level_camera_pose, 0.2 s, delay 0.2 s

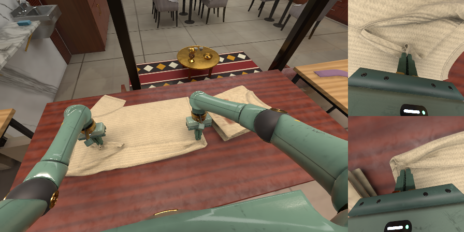R 121 646 370, 6 95 -30, -98 0 -22, 3. L -363 641 339, 0 100 -2, -98 0 -21, 3. Base. Head -10 52. Camera 675, 0 79 62, 100 0 0
R530662343506595470402500478003 L409660335500600498402500479003 B500500500 E500500

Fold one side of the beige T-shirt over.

R531662343507595470402500478036 L409661335501600498402500478041 E501500
